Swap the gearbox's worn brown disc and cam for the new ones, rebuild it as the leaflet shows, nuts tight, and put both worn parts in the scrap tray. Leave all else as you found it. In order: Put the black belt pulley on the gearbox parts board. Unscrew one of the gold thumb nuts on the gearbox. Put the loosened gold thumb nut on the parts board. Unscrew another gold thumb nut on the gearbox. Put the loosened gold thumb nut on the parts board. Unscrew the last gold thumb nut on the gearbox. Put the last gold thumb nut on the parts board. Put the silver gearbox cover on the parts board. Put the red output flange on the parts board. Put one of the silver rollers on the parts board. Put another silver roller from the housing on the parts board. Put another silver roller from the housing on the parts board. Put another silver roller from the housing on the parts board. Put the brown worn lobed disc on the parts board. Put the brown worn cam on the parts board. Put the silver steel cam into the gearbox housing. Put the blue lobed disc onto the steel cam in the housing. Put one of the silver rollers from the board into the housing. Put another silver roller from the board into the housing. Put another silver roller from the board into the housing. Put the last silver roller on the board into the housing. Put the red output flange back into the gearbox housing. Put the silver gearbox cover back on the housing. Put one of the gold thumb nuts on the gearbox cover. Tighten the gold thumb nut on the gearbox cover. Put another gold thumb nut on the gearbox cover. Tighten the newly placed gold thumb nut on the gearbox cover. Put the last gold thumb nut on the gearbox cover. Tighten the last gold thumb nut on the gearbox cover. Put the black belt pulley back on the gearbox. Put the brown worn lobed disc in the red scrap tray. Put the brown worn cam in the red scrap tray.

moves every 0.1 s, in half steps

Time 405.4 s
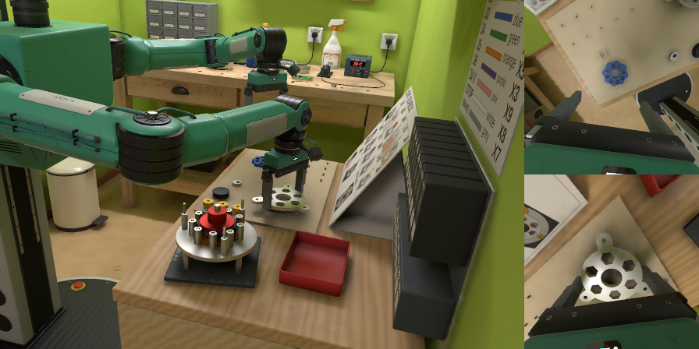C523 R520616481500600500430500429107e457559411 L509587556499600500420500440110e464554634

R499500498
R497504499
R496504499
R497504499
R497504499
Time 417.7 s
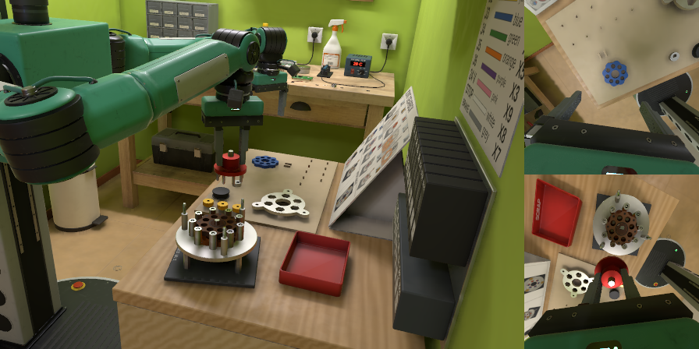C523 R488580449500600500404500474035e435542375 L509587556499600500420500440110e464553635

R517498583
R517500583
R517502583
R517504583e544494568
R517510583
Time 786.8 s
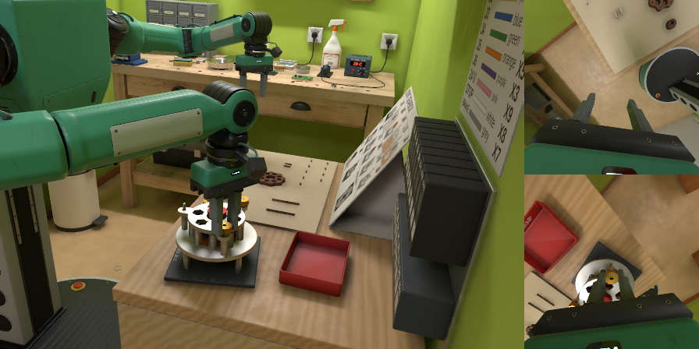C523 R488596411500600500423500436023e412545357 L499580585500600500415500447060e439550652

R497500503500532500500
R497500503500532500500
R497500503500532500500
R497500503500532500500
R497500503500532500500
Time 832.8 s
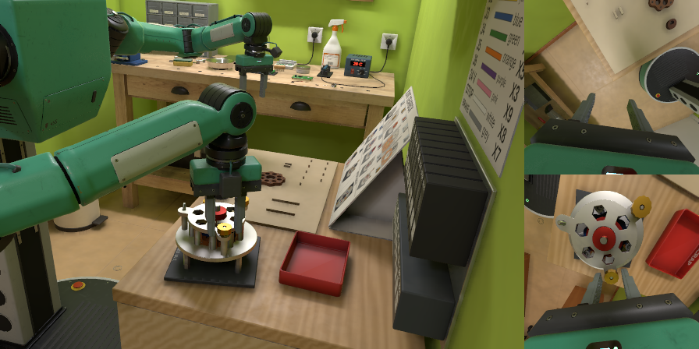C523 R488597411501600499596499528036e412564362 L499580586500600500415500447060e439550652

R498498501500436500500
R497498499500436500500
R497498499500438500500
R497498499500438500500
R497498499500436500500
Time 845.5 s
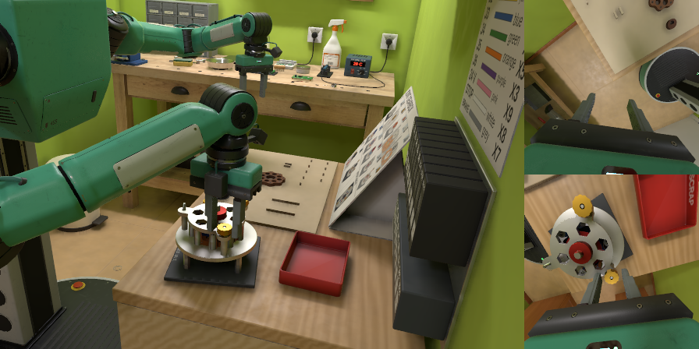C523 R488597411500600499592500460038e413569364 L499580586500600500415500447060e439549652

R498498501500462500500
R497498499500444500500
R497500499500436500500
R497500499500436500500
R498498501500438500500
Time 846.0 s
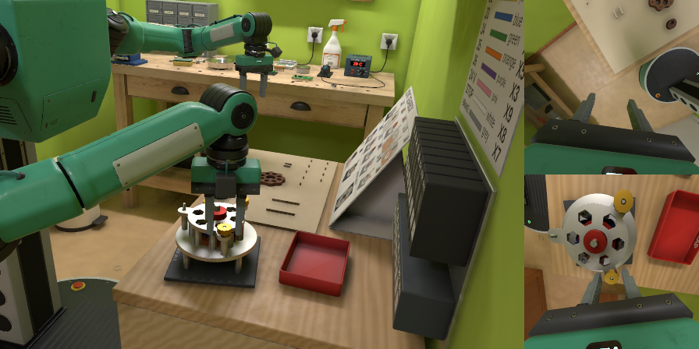C523 R488597411500600499599500511038e412567363 L499580586500600500415500447060e439549652

R498498501500438500500
R497498499500436500500
R497498499501436502500
R497498499501436502500
R497498499500438500500
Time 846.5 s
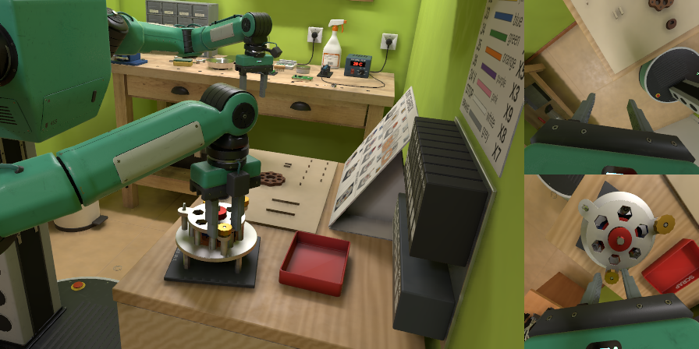C523 R488597411500600499577501564038e413564362 L499580586500600500415500447060e439549652

R497498499500438500500
R497500499500436500500
R499500498500436500500
R499498498500438500500
R498498501500438500500
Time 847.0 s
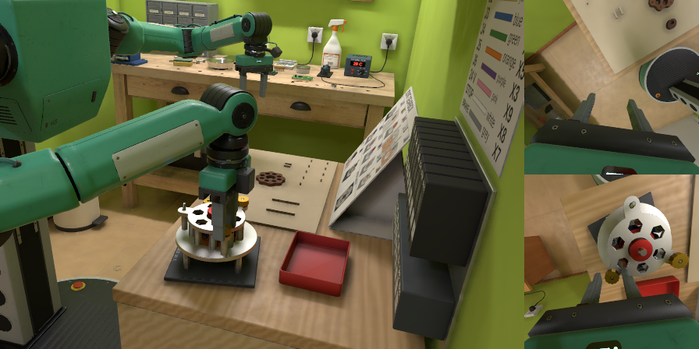C523 R488597411500600499529501596038e412562361 L499580586500600500415500447060e439549652

R498498501500438500500
R498498501500436500500
R497498499500436500500
R496498499501438502500
R497498499501438502500
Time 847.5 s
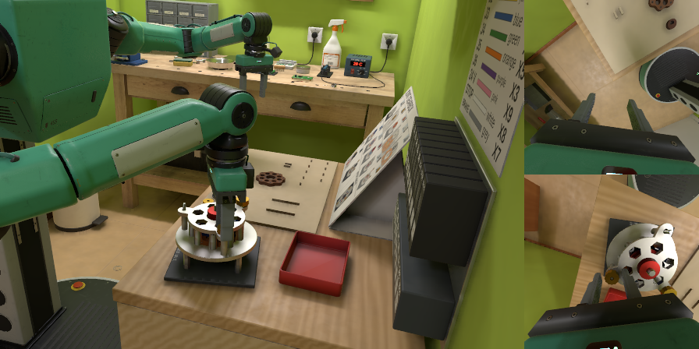C523 R488597411500600499472501596038e412560360 L499580586500600500415500447060e439549652

R498498501500436500500
R498498501500436500500
R497498499500438500500
R497500499500438500500
R498500501500436500500
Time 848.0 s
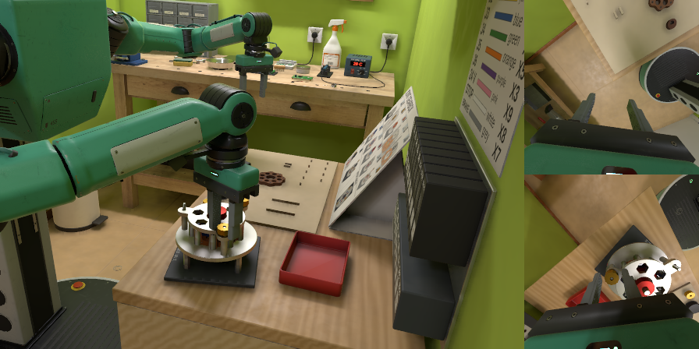C523 R488597411500600498424501565038e412558360 L499580586500600500415500447060e439549652

R498498501500436500500
R498498501500452500500
R497498499501476502500
hold
R497498499500500500500
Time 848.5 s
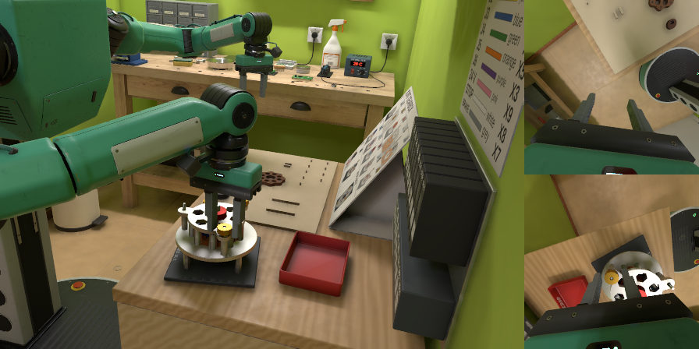C523 R488597411500600499409500540038e412557360 L499580586500600500415500447060e439549652

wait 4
R498498501500500500496
hold
hold
hold
R497500499500500500496
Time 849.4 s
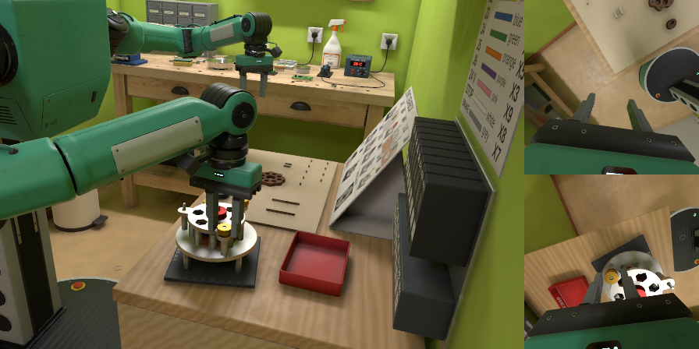C523 R488597411500600499409501541032e412557360 L499580586500600500415500447060e439549652

R497500499500500500496
R497498499500500500496
R498498501500500500496
R498498501500500500496
R497498499500500500496
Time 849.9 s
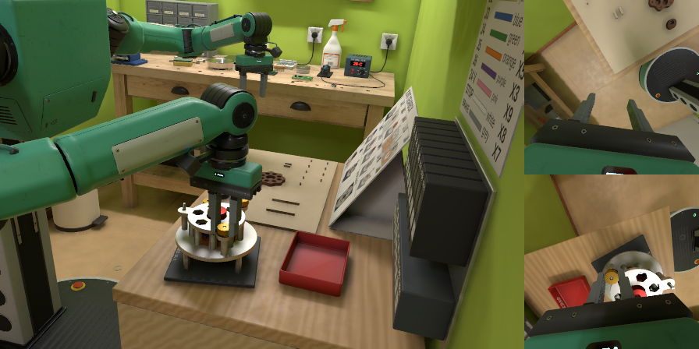C523 R488597411500600498409501541024e412557360 L499580586500600500415500447060e439549652

R497498499502500499496
hold
R497498499500500500496
hold
hold
R497498499500500500505
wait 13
R497498499499506498500
R497498499499520498500
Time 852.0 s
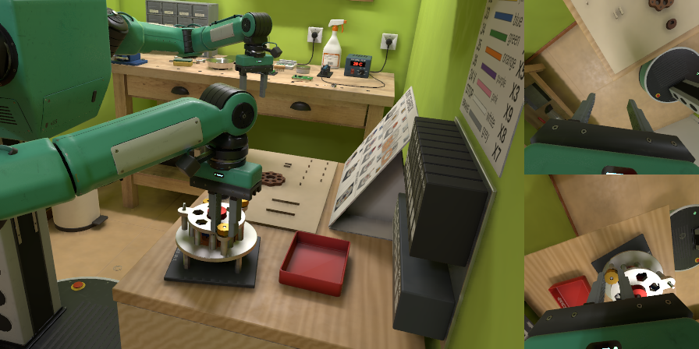C523 R488597411500600499410501544023e412557360 L499580586500600500415500447060e439549652

R497498499499530498500
R497498499499532498500
R498498501499532498500
R498498501499532498500
R498498501499530498500
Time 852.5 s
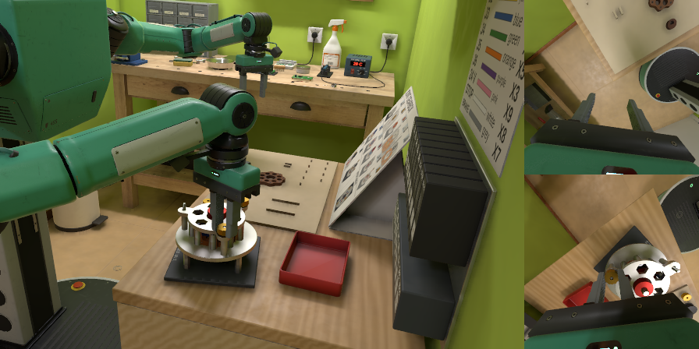C523 R488597411500600499427501568023e412558360 L499580585500600500415500447060e439549652

R498498501499530498500
R497498499499532498500
R497498499499532498500
R497498499499532498500
R498498501499532498500
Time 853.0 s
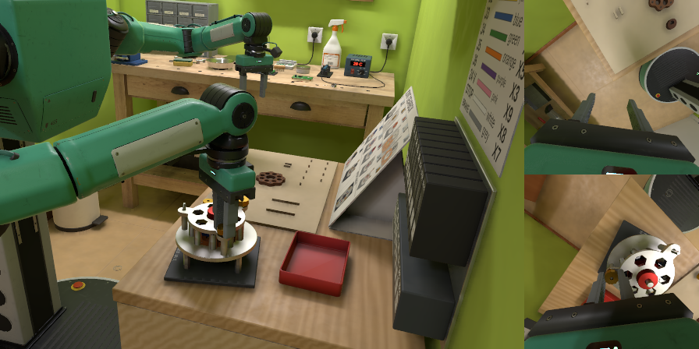C523 R488597411500600499449501586024e412559360 L499580586500600500415500447060e439549652

R498498501499532498500
R498498501499530498500
R497498499499530498500
R497498499499532498500
R497498499500532500500
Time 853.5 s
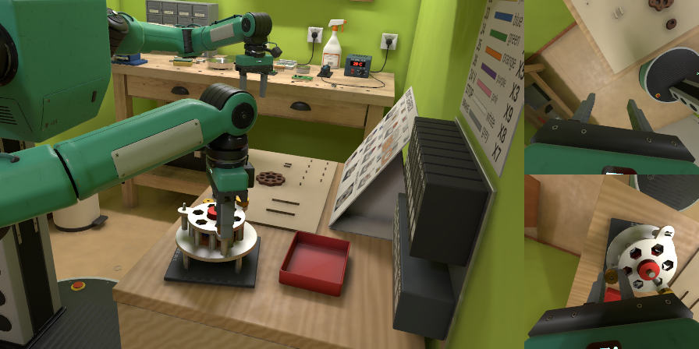C523 R488597411500600499476501597024e412560360 L499580586500600500415500447060e439549652

R497498499500532500500
R497498499500524500500
R497498499500512500500
hold
hold
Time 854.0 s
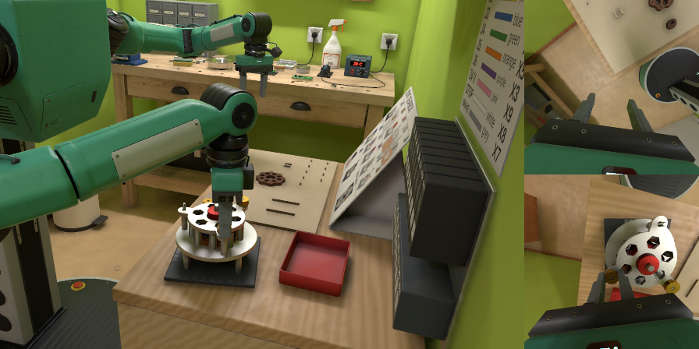C523 R488597411500600499490501599023e412561361 L499580586500600500415500447060e439549652

R497498499500504500500
R497498499499530498500
R497498499499560498500
R497498499499574498500
R497498499499576498500
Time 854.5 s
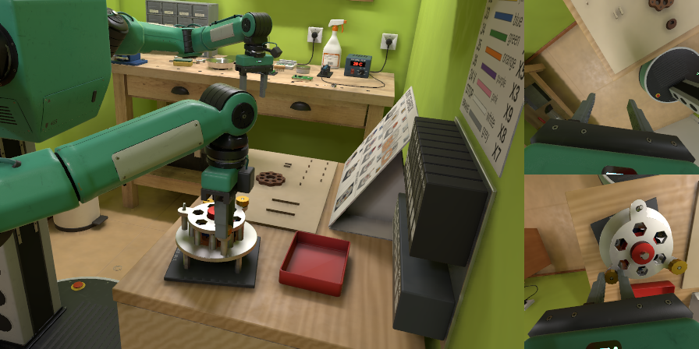C523 R488597411500600499532501595024e412562361 L499580586500600500415500447060e439549652

R497498499499576498500
R497498499499576498500
R497498499500576500500
R497498499500576500500
R497498499499576498500
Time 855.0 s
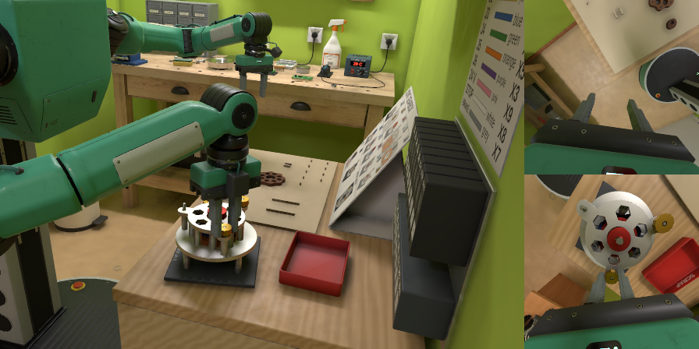C523 R488597411500600499585501552024e412565362 L499580586500600500415500447060e439549652

R497498499499576498500
R497498499499576498500
R497498499499576498500
R498498501499576498500
R498498501499576498500
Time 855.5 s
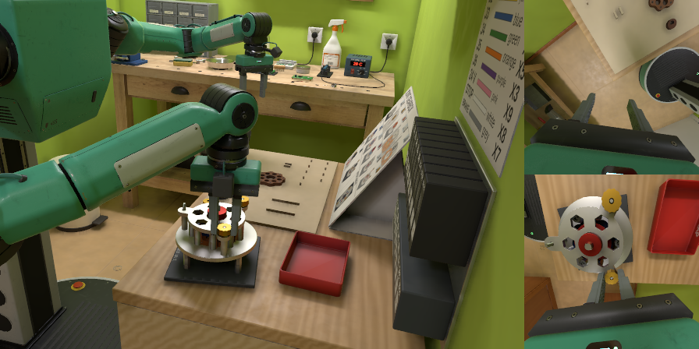C523 R488597411499600499599500485024e413568364 L499580586500600500415500447060e439549652

R497498499501570497500
R497498499501546497500
hold
hold
hold
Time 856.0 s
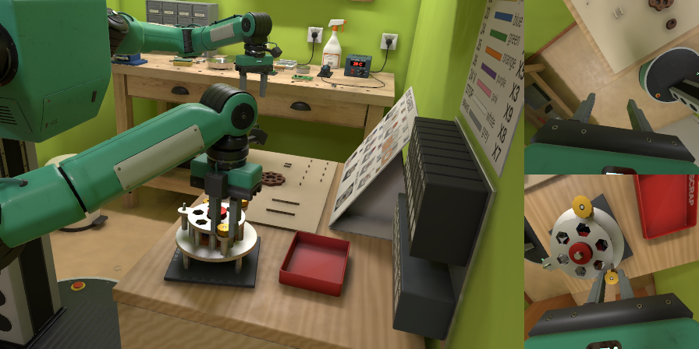C523 R488597411500600499591500459023e413570364 L499580586500600500415500447060e439549652

R497498499500500500515
R497498499500500500514
hold
hold
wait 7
R498498501500486500500
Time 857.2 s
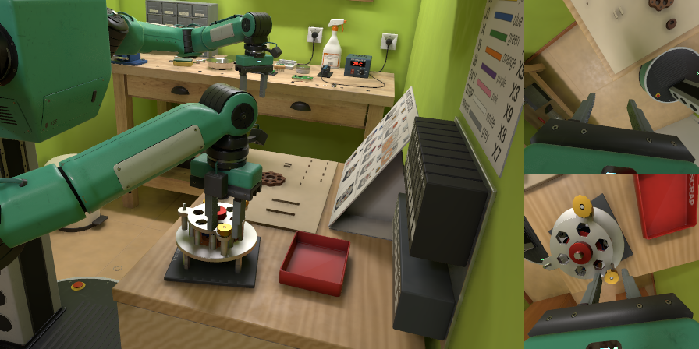C523 R488597411500600499591500459037e413570364 L499580586500600500415500447060e439549652

R498498501500462500500
R497498499500444500500
R497498499500438500500
R497500499500436500500
R498500501500436500500
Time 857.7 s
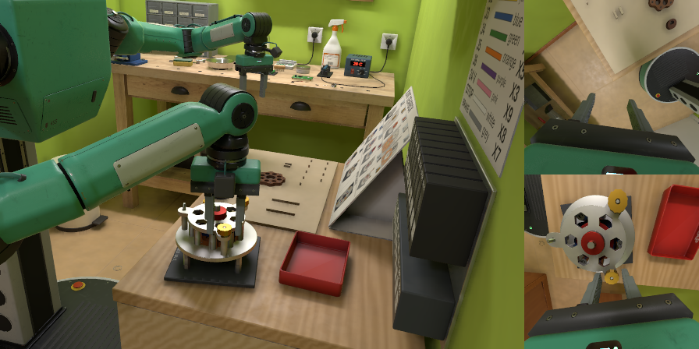C523 R488597411500600499600500505037e413568363 L499580586500600500415500447060e439549652

R497498499500436500500
R497498499500438500500
R499498498500438500500
R497498499501436502500
R497498499501436502500
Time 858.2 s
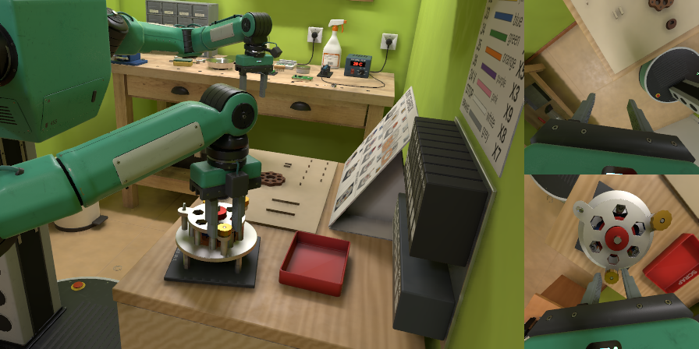C523 R488597411499600499581501559037e412565362 L499580586500600500415500447060e439549652

R498498501500438500500
R498498501500438500500
R498498501500436500500
R497498499500436500500
R497498499500438500500
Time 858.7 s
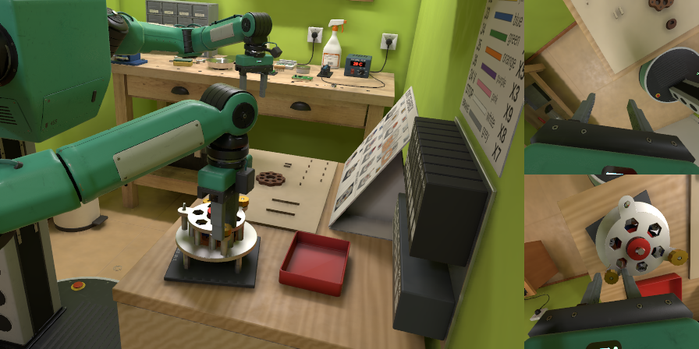C523 R488597411500600498535502594037e412563361 L499580586500600500415500447060e439549652

R497498499500438500500
R499498498500436500500
R499498498500436500500
R498500501501438502500
R496500501501438502500
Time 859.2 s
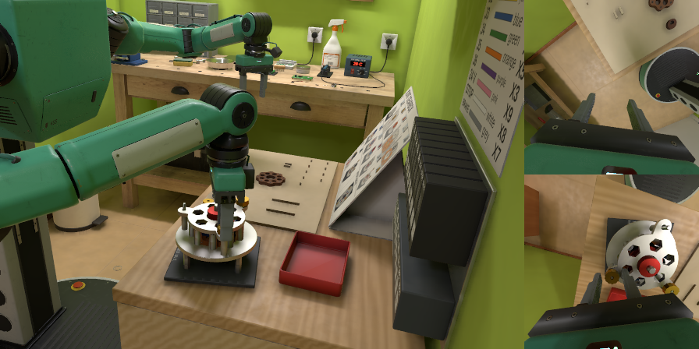C523 R488597411500600498478502597037e412560361 L499580586500600500415500447060e439549652

R498498501500436500500
R497496499500436500500
R497498499500438500500
R497500499500438500500
R497500499500436500500
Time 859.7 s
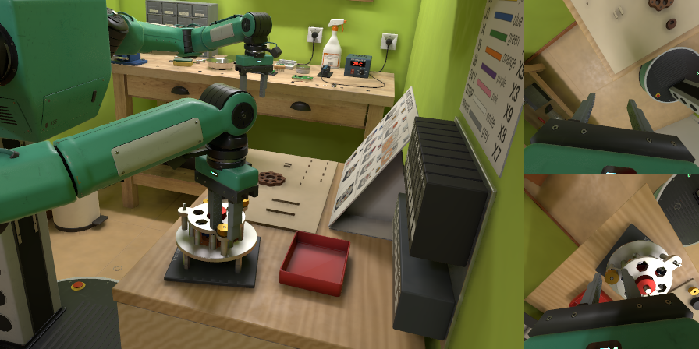C523 R488597411500600498428502569037e412559360 L499580586500600500415500447060e439549652

R498498501500436500500
R498498501500452500500
R497498499501476502500
R497498499
R498498501500500500500
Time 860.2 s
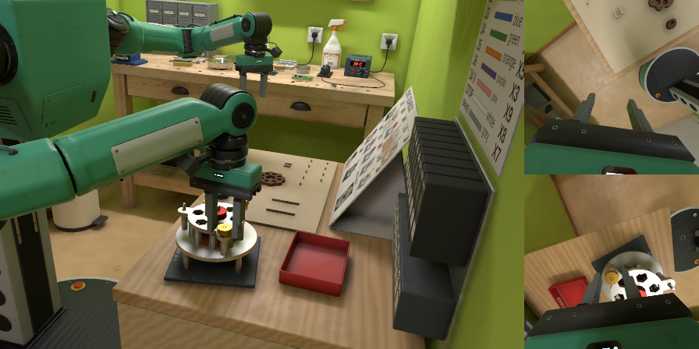C523 R488597411500600499409501541037e412558360 L499580586500600500415500447060e439549652

hold
hold
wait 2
R497498499500500500496
hold
R499498498500500500496
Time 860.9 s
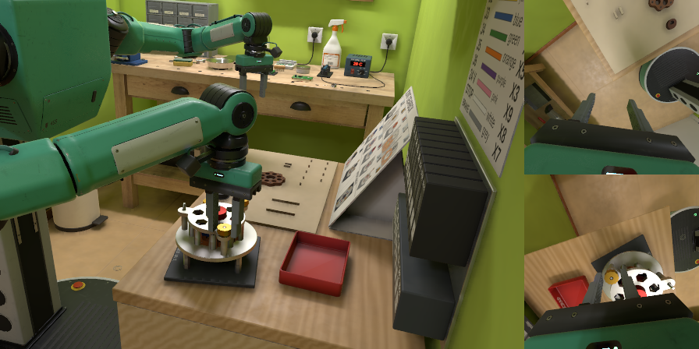C523 R488597411500600498409501541033e412557360 L499580586500600500415500447060e439549652

hold
R498500501500500500496
hold
R497498499500500500496
R497498499
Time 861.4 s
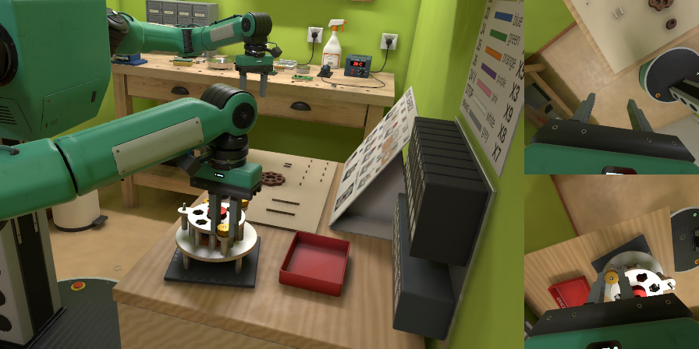C523 R488597411500600498409501541024e412558360 L499580586500600500415500447060e439549652

R497498499499500498496
hold
R497498499500500500496
hold
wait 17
R497498499502518499500
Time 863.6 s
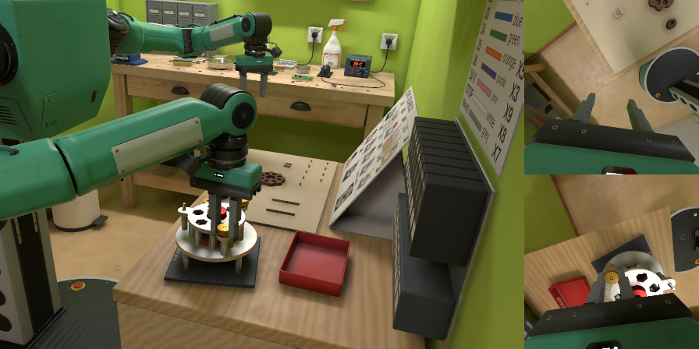C523 R488597411500600498409501541024e412558360 L499580586500600500415500447060e439549652

R497498499502550499500
R497498499500574500500
R498498501499580498500
R498498501499582498500
R498498501499582498500
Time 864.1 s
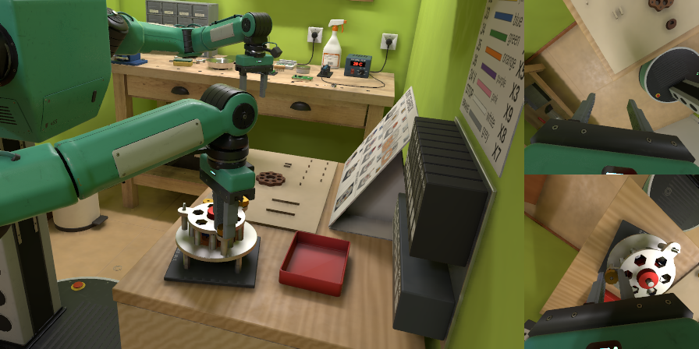C523 R488597411500600499455501589024e412560360 L499580585500600500415500447060e439549652

R498498501499582498500
R497498499499580498500
R497498499499580498500
R497498499499582498500
R497498499499582498500
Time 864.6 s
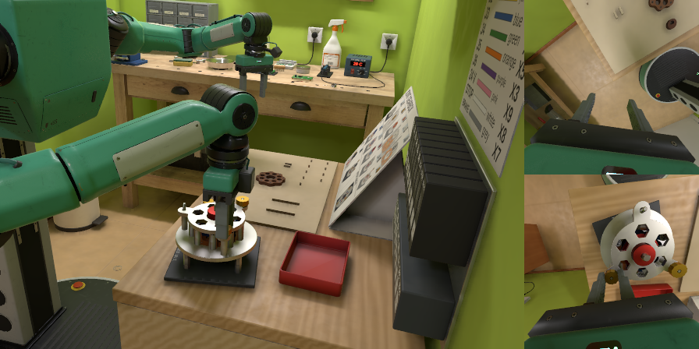C523 R488597411500600499527501596024e412562361 L499580586500600500415500447060e439549652

R498498501499582498500
R498498501499582498500
R498498501499582498500
R497498499499582498500
R497498499500584500500
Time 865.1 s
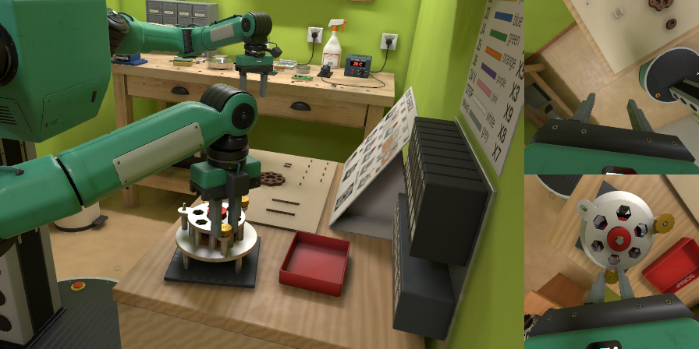C523 R488597411500600499585501552024e412565362 L499580586500600500415500447060e439549652

R497498499500584500500
R498498501499582498500
R498498501499582498500
R498498501501584497500
R497498499501584497500
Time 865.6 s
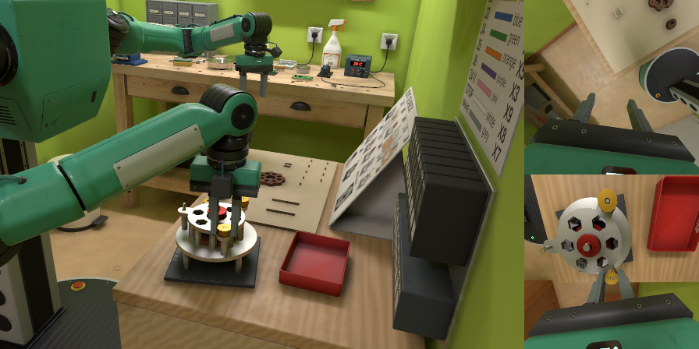C523 R488597411500600499598500480024e413569364 L499580585500600500415500447060e439549652

R497498499500566500500
R497498499500534500500
hold
hold
R497498499500500500514
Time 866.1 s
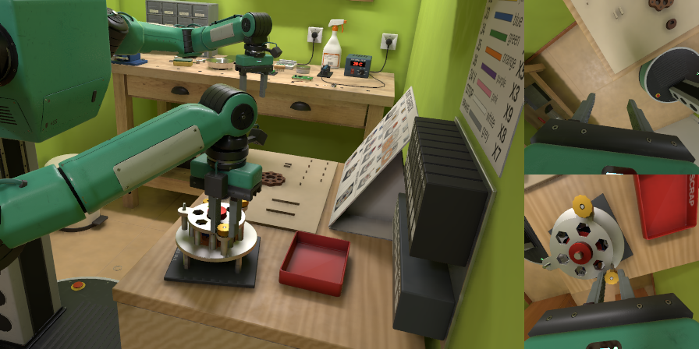C523 R488597411500600499591500460024e413570364 L499580586500600500415500447060e439549652

R497498499500500500513
hold
hold
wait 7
R498498501500486500500
R498498501500462500500
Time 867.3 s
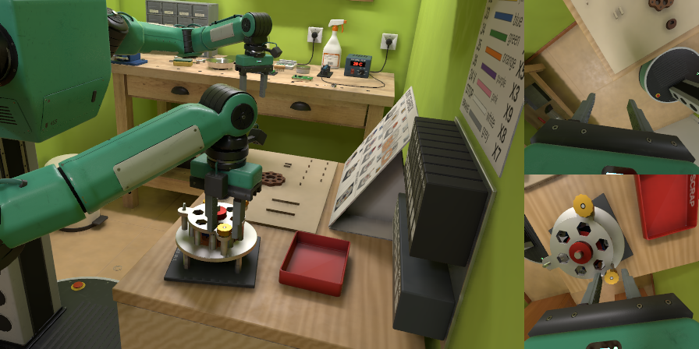C523 R488597411500600499593500463037e413570364 L499580586500600500415500447060e439549652

R498498501500442500500
R497498499500436500500
R497498499500436500500
R497500499500438500500
R497498499500452500500
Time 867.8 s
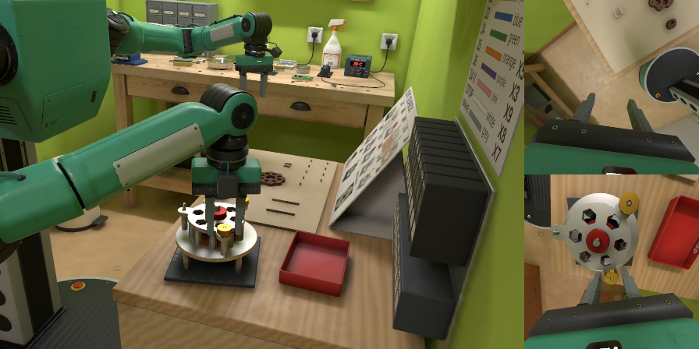C523 R488597411500600499598500517037e412567363 L499580586500600500415500447060e439549652

R497498499500476500500
hold
hold
hold
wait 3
R499498498500500500463
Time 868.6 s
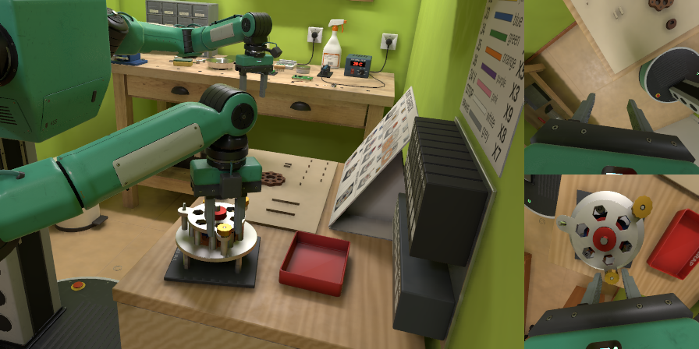C523 R488597411500600499596501528037e412567363 L499580586500600500415500447060e439549652

hold
hold
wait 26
R498498501500504500500
R498498501500512500500
R498498501500520500500
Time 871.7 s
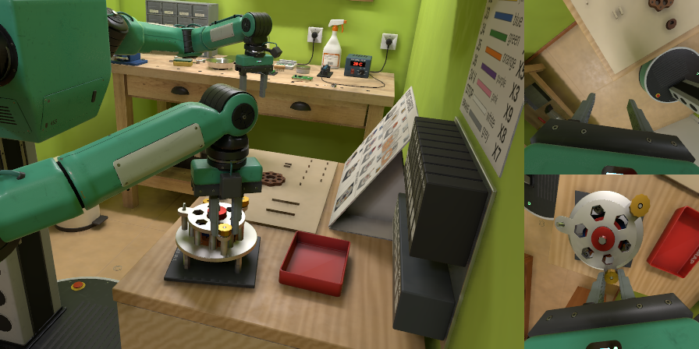C523 R488597411500600499597501525024e413567363 L499580585500600500415500447060e439549652

R498498501500522500500
R498498501500516500500
R497498499500510500500
R497498499500510500500
R497498499500510500500
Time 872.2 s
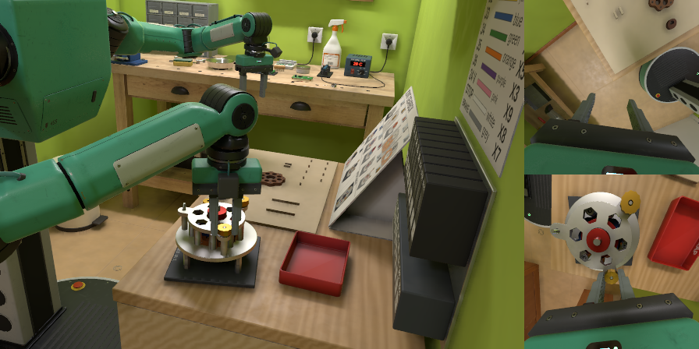C523 R488597411500600499599501514024e413567363 L499580586500600500415500447060e439549652

R497498499500510500500
R498498501500510500500
R498498501500510500500
R498498501500510500500
R497498499500498500500
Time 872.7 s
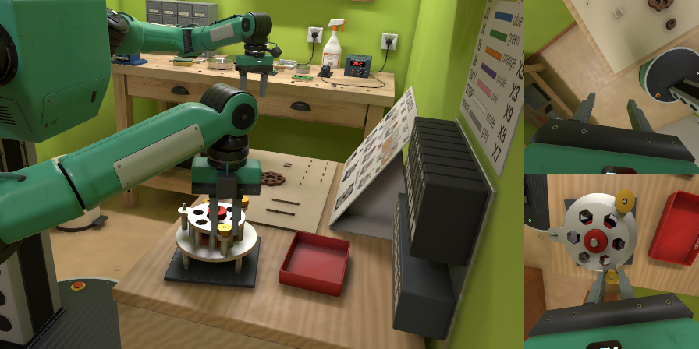C523 R488597411499600499600501507024e413568363 L499580585500600500415500447060e439549652

R497498499500494500500
hold
hold
hold
R498498501500500500514
R498498501500500500513
